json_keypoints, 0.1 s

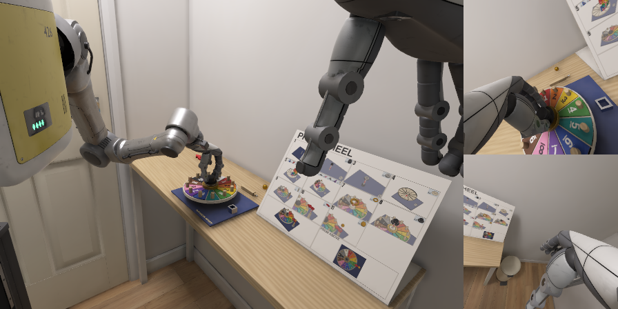R 514 -334 438, 0 0 -100, 100 0 0, 104, tips 9 -10 133, 25 112 135, 7 113 135, -11 113 131. L 446 337 83, 0 0 -100, -74 -67 0, 26, tips 15 -31 134, 25 -72 135, 7 -74 135, -11 -43 71. Base. Camera 359 -525 519, 17 91 -38, 99 -16 5
{"right": {"points": [514.3, -334.2, 558.0, 452.2, -334.0, 438.2, 575.9, -333.9, 437.9], "thumb": [8.8, -9.9, 133.1], "index": [24.9, 112.2, 134.9], "middle": [6.5, 112.7, 135.3], "ring": [-11.4, 113.1, 131.3]}, "left": {"points": [446.0, 336.7, 202.9, 429.1, 321.8, 82.8, 463.2, 352.6, 83.0], "thumb": [15.4, -31.1, 134.1], "index": [25.5, -72.0, 135.4], "middle": [6.9, -74.4, 135.4], "ring": [-10.7, -43.4, 71.2]}, "base": [0.0, 0.0, 0.000]}

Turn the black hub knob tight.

{"right": {"points": [514.6, -333.9, 558.1, 452.4, -333.8, 438.3, 576.1, -333.8, 437.9]}, "left": {"points": [446.4, 337.6, 202.6, 431.7, 333.9, 82.6, 460.7, 341.4, 82.6], "thumb": [15.4, -37.2, 132.4], "index": [25.1, -66.7, 133.8], "middle": [6.9, -68.2, 133.9], "ring": [-10.7, -43.4, 68.2]}, "base": [0.1, 0.1, 0.000]}
